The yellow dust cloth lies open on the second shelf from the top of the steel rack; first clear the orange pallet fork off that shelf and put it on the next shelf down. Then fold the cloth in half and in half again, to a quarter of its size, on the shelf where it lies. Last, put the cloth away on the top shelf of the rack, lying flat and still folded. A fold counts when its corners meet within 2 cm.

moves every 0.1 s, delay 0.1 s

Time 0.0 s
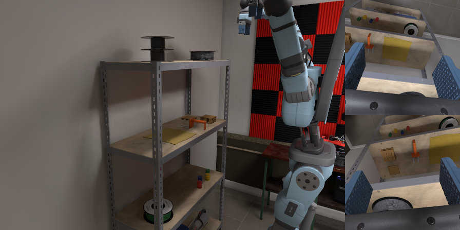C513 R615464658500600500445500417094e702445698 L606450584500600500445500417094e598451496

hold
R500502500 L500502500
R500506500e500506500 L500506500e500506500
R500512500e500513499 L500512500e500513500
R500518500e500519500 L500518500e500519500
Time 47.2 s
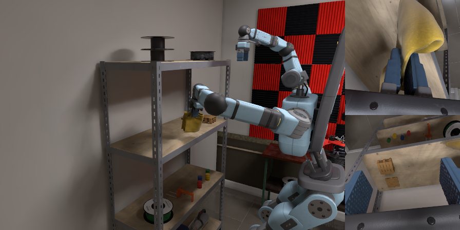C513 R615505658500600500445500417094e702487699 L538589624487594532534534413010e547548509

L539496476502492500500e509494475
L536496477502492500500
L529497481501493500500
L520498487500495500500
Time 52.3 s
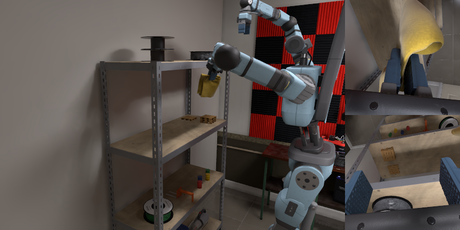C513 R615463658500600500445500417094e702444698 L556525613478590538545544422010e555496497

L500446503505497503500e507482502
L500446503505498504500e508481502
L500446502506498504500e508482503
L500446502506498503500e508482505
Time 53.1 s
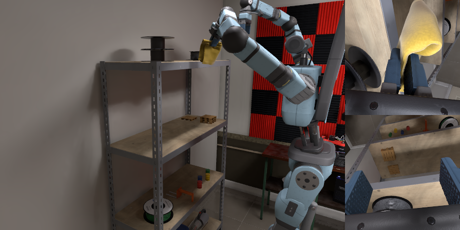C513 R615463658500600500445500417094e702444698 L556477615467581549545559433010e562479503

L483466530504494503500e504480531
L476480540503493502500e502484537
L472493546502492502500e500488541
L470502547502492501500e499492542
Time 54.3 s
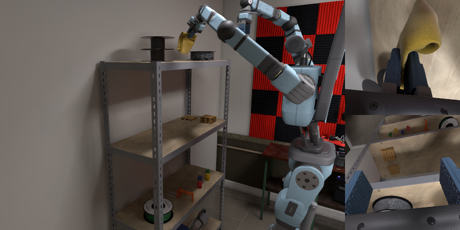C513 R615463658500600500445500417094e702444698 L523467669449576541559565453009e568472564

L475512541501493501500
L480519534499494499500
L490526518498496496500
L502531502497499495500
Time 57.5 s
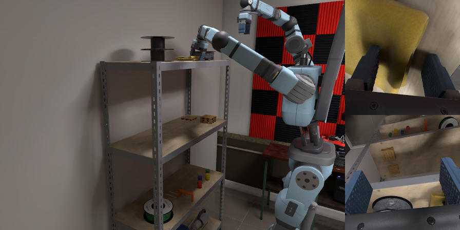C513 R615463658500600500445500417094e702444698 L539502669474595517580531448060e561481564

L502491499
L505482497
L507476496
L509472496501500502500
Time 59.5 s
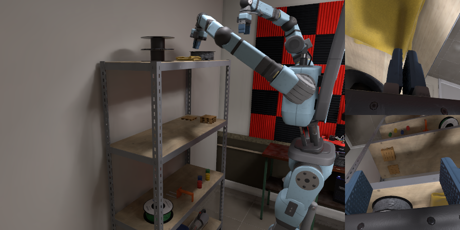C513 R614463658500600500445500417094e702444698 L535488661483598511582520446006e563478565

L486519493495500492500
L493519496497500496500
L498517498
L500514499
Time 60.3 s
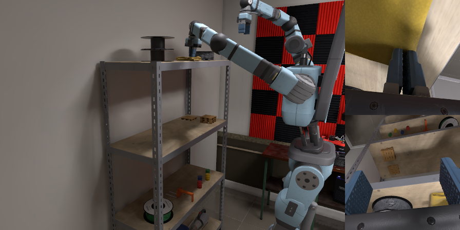C513 R615463658500600500445500417094e702444698 L532499658491599506583511445006e559483562

L506502495
L506502496500500499497
L505503497
L503505498
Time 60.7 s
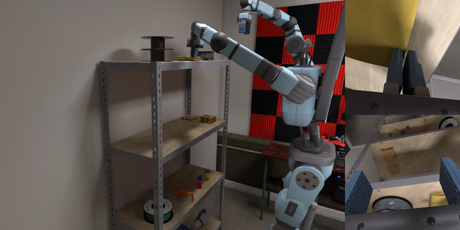C513 R615463658500600500445500417094e702444698 L535500656491599506583511445006e559483560

L501505499
L501505500500500500507
hold
L500499500
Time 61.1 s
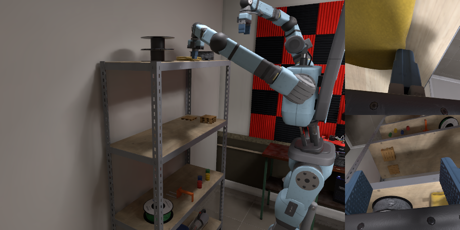C513 R615463658500600500445500417094e702444698 L536502656491599506583511446000e558483559

L500488500
L500477501500500501500
L502470504503500505500
L505468508506500509500
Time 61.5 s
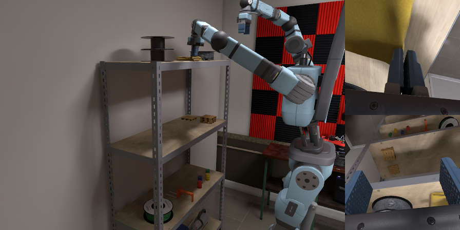C513 R614463658500600500445500417094e702444698 L536493657488599508583514446004e561480560

L507473510507500511500
L506480509507500511500
L502489506505500507500
hold
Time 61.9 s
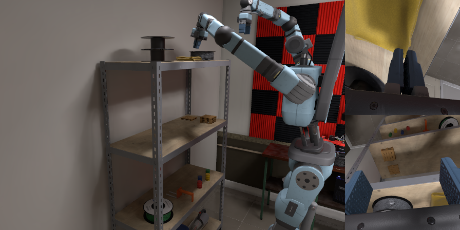C513 R615463658500600500445500417094e702444698 L538484661474595517579531448004e564475560

hold
hold
hold
hold
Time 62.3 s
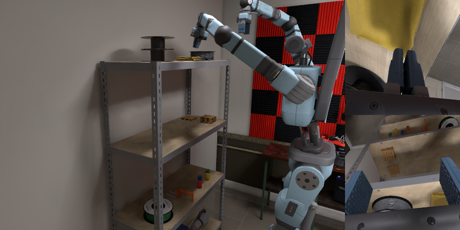C513 R614463658500600500445500417094e702444698 L538484661474595518579531448004e564475560

L502500499
hold
L500500500
hold
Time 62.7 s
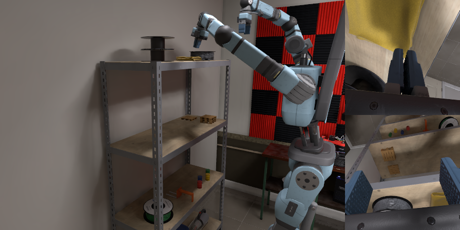C513 R615463658500600500445500417094e702444698 L538484660474595518579531448004e564475560

hold
hold
L506495489501500502540
L511490476502500505540
L516485465504500506540
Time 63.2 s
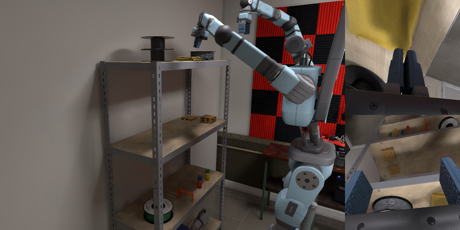C513 R615463659500600500445500417094e702444698 L540483658472594518579533448021e563473553

L519483459505500506540e501488453
L520483457504500507540
L520484460504500507523
L516487469503500505500
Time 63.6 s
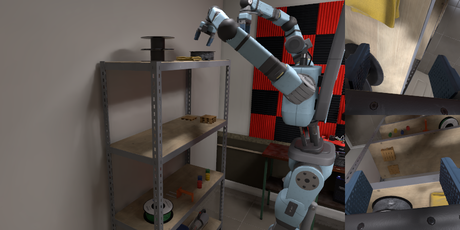C513 R615463658500600500445500417094e702444698 L548476640462589525574545451094e564469533

L511491478502500503500
L505496490501500502500
L501499498
hold
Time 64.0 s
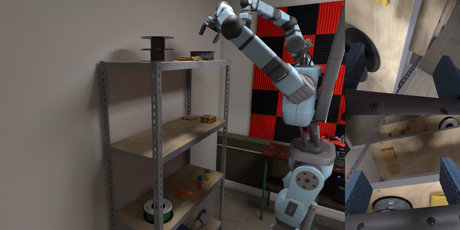C513 R615463658500600500445500417094e702444698 L552472632458586528572551452094e564469526

hold
hold
hold
hold
L499500500
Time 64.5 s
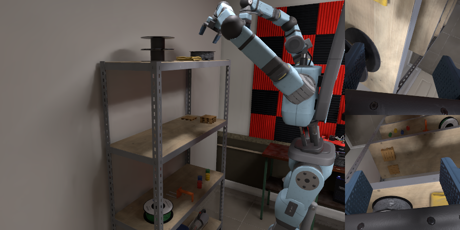C513 R615463658500600500445500417094e702444698 L552472632458586527572550452094e564469526

hold
hold
hold
hold
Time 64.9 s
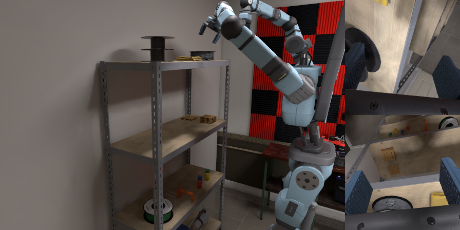C513 R615463658500600500445500417094e702444698 L552473632458586527572550452094e564469526

hold
hold
hold
hold
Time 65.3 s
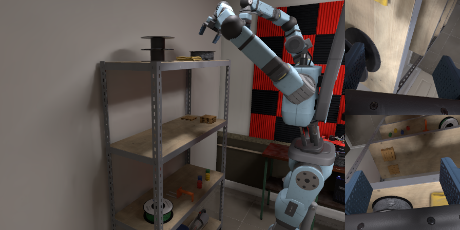C513 R615463658500600500445500417094e702444698 L552473632458586527572550452094e564469526

hold
hold
hold
hold
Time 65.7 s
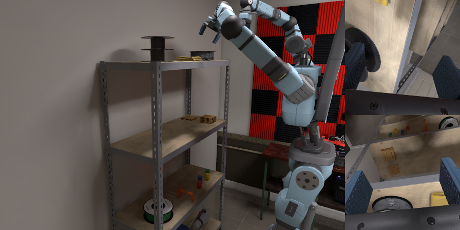C513 R615463658500600500445500417094e702444698 L552473632458586527572550452094e564469526

done
